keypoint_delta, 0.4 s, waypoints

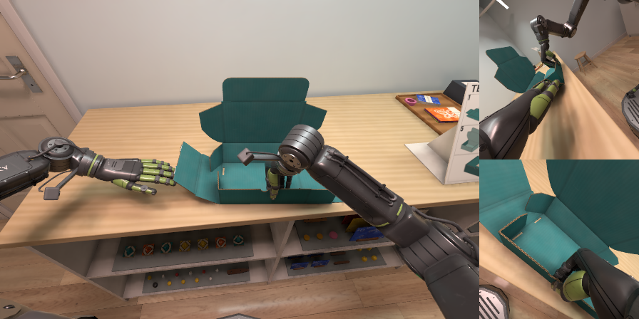R 91 479 337, 1 97 -26, -10 26 96, 0, tips 15 38 124, 21 51 126, 4 51 126, -12 48 120, -27 48 109. L -259 495 342, 30 95 0, -95 30 -12, 30, tips 55 -103 75, 27 -143 97, 5 -153 102, -18 -145 97, -39 -122 85. Base. Head 12 46. Camera 1382, 0 72 70, 100 0 0

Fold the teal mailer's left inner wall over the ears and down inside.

R500505500501499497501499497t503534484i498479490m500498499r501498499l500500500 L505493501496502500505499501t500500500i500499500m500498497r500500500l500500500 B500500500 E500500
